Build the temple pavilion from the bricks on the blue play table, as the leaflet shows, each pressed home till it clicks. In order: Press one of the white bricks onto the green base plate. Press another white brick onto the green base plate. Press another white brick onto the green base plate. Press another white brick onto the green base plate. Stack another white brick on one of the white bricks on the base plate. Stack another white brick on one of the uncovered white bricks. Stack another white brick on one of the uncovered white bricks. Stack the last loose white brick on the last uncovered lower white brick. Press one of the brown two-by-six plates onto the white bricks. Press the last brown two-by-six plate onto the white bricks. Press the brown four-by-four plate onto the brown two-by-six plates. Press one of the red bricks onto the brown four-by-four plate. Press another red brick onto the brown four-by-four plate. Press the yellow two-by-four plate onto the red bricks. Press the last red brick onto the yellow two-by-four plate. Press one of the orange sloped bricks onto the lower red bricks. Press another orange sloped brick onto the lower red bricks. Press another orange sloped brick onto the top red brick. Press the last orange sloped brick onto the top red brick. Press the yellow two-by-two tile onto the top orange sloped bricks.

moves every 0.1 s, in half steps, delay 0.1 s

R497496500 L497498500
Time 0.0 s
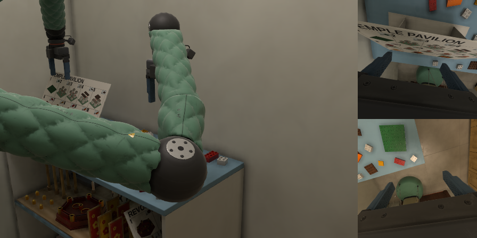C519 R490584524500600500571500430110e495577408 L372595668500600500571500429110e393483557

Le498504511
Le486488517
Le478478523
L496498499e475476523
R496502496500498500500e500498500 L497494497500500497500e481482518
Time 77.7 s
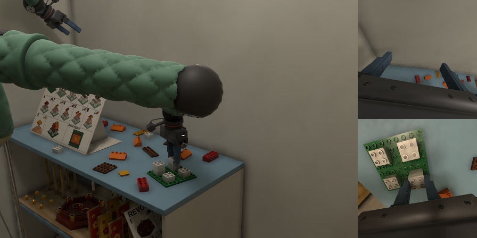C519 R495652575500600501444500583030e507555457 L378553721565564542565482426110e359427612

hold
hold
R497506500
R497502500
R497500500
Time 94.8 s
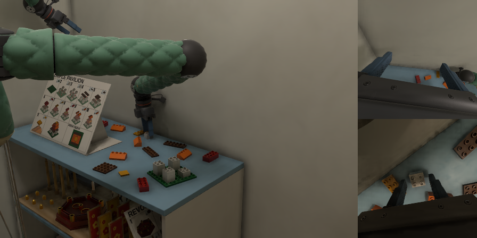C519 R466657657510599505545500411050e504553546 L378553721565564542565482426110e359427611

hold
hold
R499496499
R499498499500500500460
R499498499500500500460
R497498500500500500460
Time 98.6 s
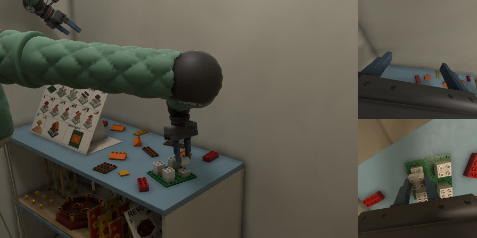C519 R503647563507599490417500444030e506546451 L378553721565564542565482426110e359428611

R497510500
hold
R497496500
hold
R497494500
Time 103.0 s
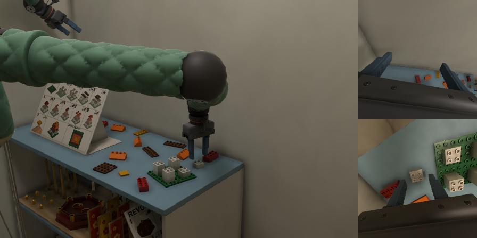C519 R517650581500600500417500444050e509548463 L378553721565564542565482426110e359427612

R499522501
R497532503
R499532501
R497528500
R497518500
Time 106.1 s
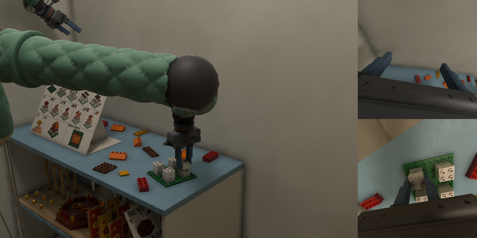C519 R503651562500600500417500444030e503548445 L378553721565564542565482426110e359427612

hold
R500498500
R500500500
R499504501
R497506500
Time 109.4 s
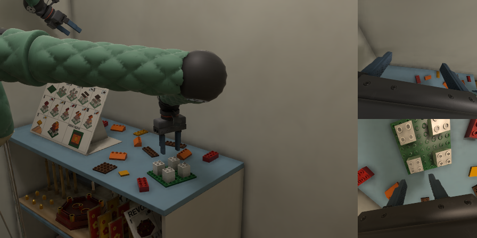C519 R490646584500600500415500448050e510548464 L378553721565564542565482426110e359427612

R440500590500504500500e517512612
R440502590501506499500e511514614
R445504586e507514607
R454506570500504500500
R461508557
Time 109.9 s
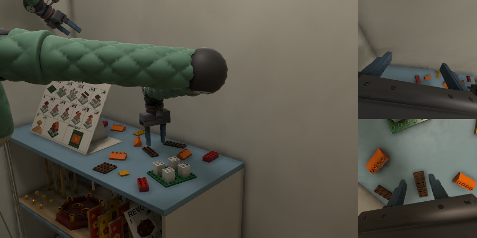C519 R476647607500600500413500451050e514551492 L378553721565564542565482426110e359427611

R472510540500502500500
R481510526
R489508511
hold
hold
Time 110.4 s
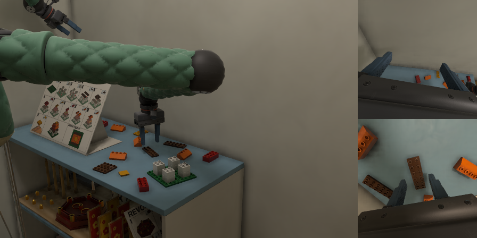C519 R470650615500600500412500452050e513554503 L378553721565564542565482426110e359427611

hold
R497510503
R499524504
R497538503
R497542503
R496536501
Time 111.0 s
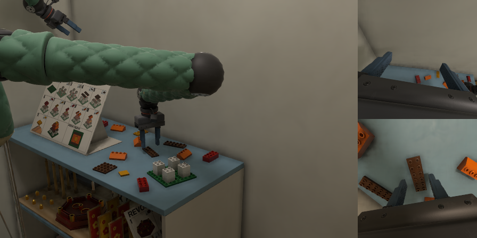C519 R471655615500600500412500452050e513556505 L378553721565564542565482426110e359427611

R499522501
R497510500
hold
hold
R497496500501500499460
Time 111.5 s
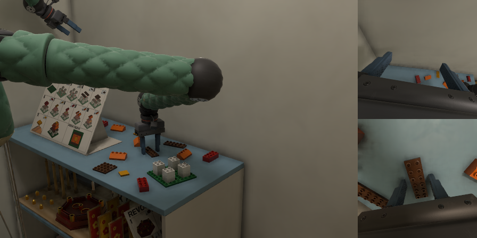C519 R470661616500600500412500452050e512560506 L378553721565564542565482426110e359427611

R497496500501500499460
R499498499500500500460
R499498499
R499496499500500500469
R497496500
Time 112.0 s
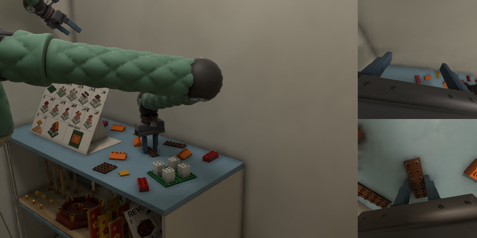C519 R470661616500600500412500452031e512560506 L378553721565564542565482426110e359427611

hold
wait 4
R500484497
R504468490e503482494
R517452469500498500500
R529446447500496500500
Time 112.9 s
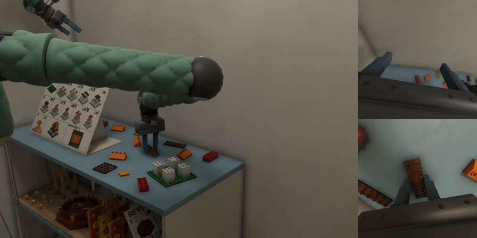C519 R471658615500600500412500452031e513558504 L378553721565564542565482426110e359427611

R543446424500496500500
R550456414500496500500
R554462407500494500500e493472398
R554466407497494500500
R555468409497494500500
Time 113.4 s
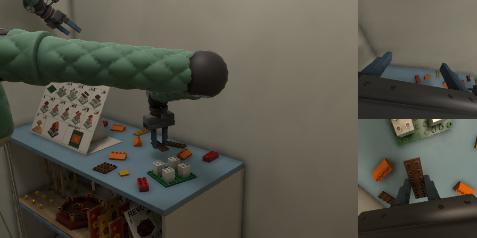C519 R482647596500600501414501449031e513550481 L378553721565564542565482426110e359427611

R554472407499494499500
R550480412500496500500
R544492423500496500500
R532512444
R519524466e494500480
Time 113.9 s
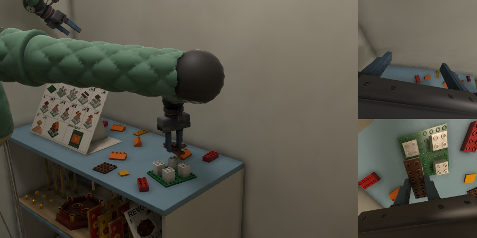C519 R496642574500600501417500445031e507546454 L378553721565564542565482426110e359427612

R508528483
R503518494500498500500
R499508499
R497500500
hold
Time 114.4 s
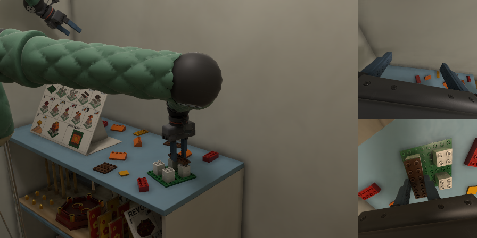C519 R499647569500600501417500444031e506547451 L378553721565564542565482426110e359427612

hold
R497500500499502499500
R496502499
R496504499
R497506500
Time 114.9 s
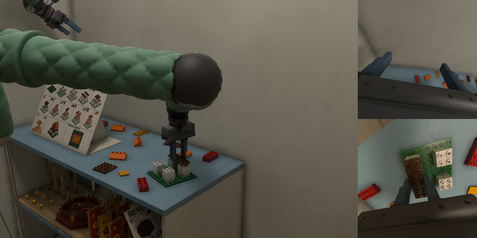C519 R499648569500600500417500445031e506547451 L378553721565564542565482426110e359427612

R497510500
R497514500
R497518500
R497522500
hold
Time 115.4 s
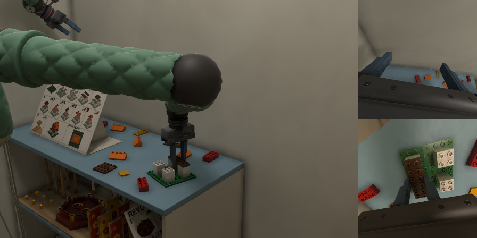C519 R499650569500600500417500445031e506548452 L378553721565564542565482426110e359427612

hold
R497508497
R497500497
hold
R497498500
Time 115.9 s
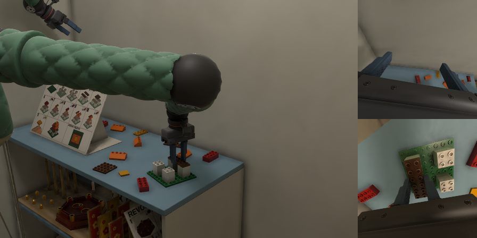C519 R499650569500600500417500445031e506548452 L378553721565564542565482426110e359428612

hold
hold
R496498499500500500514
R496498499500500500511
hold
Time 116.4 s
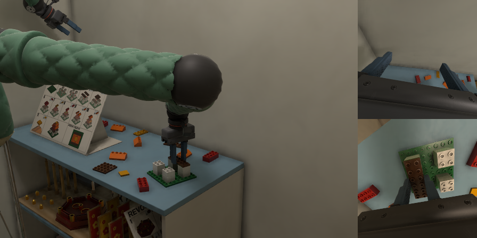C519 R499650569500600500417500445039e506548452 L378553721565564542565482426110e359427612

hold
R497494500500500500540
R497480500500500500540
R499462501500498500540
R497444511499480499540
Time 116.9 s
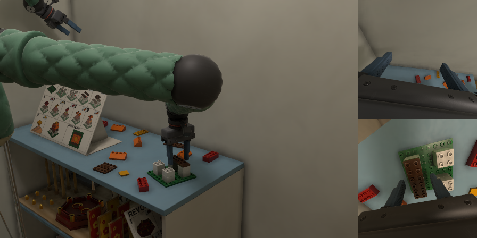C519 R499649569500600500417500445067e506548452 L378553721565564542565482426110e359427612

R498434525497460497525
R495444545494444494500e519482555
R494464561494438494500e525480575
R494484572496432493500
R495498574496432493500
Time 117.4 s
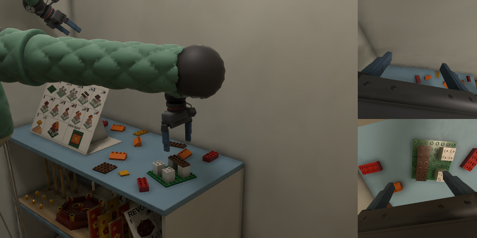C519 R498637577503600498442500419110e508543459 L378553721565564542565482426110e359428612

R494506575497432492500
R493510574498432490500
R494512572500432492500e512502582
R494512575500432492500e511500578
R494514578503432491500e508502575
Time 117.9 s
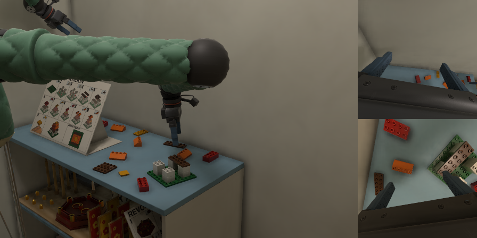C519 R498639596511599500498500400110e513543479 L378553721565564542565482426110e359428611

R493514576503432491500e505506572
R493514576503432491500e504508568
R492514574504434493500e501508568
R492514574507434493500
R493516576507432493500
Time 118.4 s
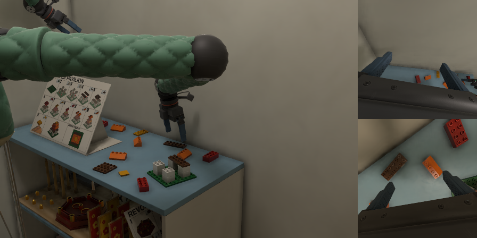C519 R496643616515598510555500417110e514543496 L378553721565564542565482426110e359427611

R490520571506440494500
R491520561504450496500
R494518544504468499500
R496514524503486500500
R496506510
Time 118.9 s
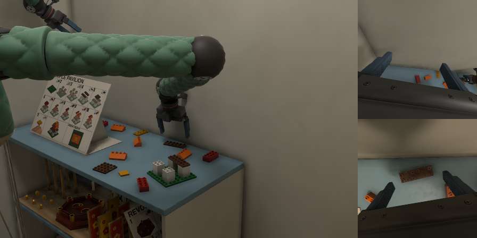C519 R495649633512597520587500452110e514546507 L378553721565564542565482426110e359427611

R496500501
hold
hold
R497510500
R497524500
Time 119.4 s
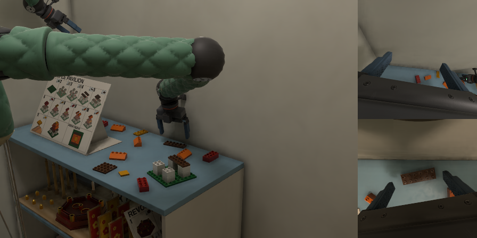C519 R495650634511597521588500453110e513546508 L378553721565564542565482426110e359427611

R499538499e497518520
R499540499e496522524
R499532499
R499522499
R499510499
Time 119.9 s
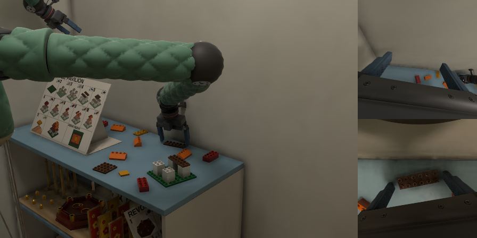C519 R495659634511597521588500453110e513550511 L378553721565564542565482426110e359427611

R496502499
hold
R496498499500500500460
R497498500500500500460
R497498500500500500460
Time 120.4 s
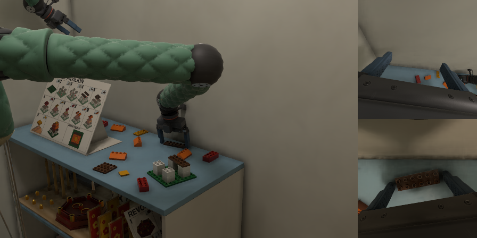C519 R495660634511597521588500453107e513551511 L378553721565564542565482426110e359427611

R497498500500500500490
R497498500500500500490
R497498500501500499490
hold
hold
hold
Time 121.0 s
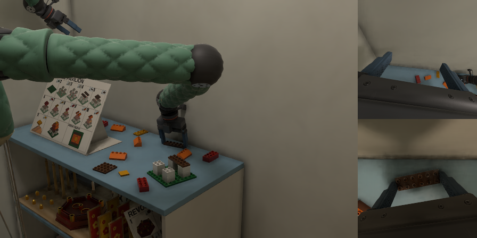C519 R495660634512597522588500453095e513551511 L378553721565564542565482426110e359427611

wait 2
R499484499
R497468492500502500500
R495450470500508500500
R491442446500512500500
R488444421500516500500
R485456404500520500500
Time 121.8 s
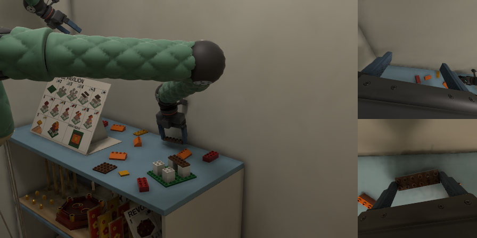C519 R494653628513597521586500449095e514547504 L378553721565564542565482426110e359427611

R483470397499522501500e499486415
R483476394499520501500
R484478393499520499500
R484480390499522499500
R483478391500522500500
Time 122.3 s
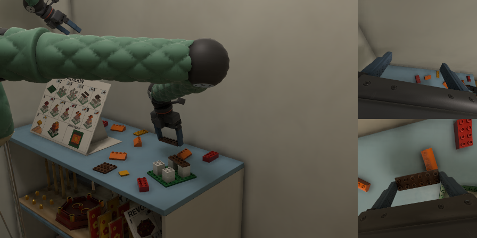C519 R491645602516597519576500435095e513544479 L378553721565564542565482426110e359427611

R483480391500520500500
R483482391500520500500e473494401
R484486393499520501500
R485494401497520500500
R486506414499516499500
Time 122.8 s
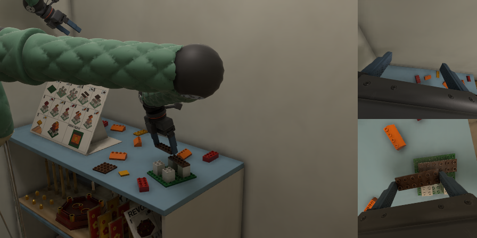C519 R487640574519597516562501422095e506543451 L378553721565564542565482426110e359427612

R488518441500510500500
R494528460500506500500
R497528483
R499518496
R496508501
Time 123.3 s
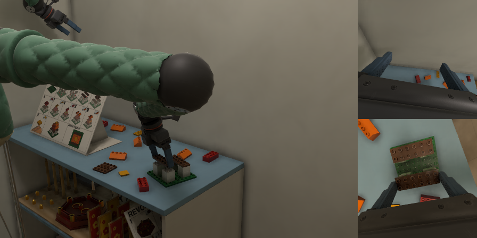C519 R486645560521597514555500417095e500546439 L378553721565564542565482426110e359427612

hold
hold
hold
R499500499
R499502499
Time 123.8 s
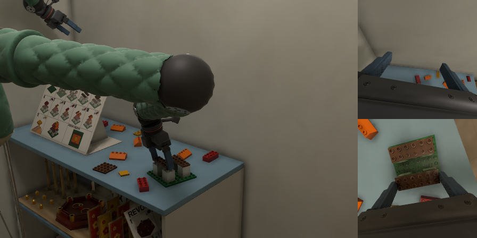C519 R485647560521597514555500417095e501546439 L378553721565564542565482426110e359427612

R499504499
R497506500
R497510500
R497514500
R499518499
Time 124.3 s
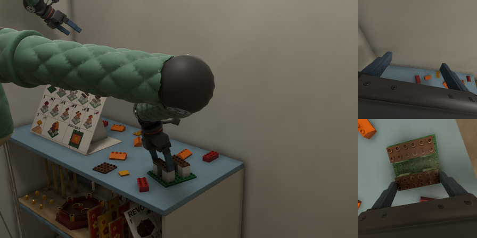C519 R486648560521597514555500417095e501547439 L378553721565564542565482426110e359427612

R499522499
R499520499
R499518499
R499510499
R499502499
R497500500
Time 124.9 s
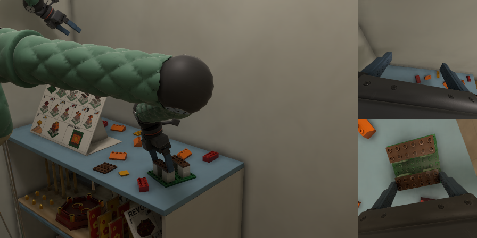C519 R486649560522597514555500417095e501547440 L378553721565564542565482426110e360428612

hold
hold
hold
R496500499499500501514
R497500497499500501511
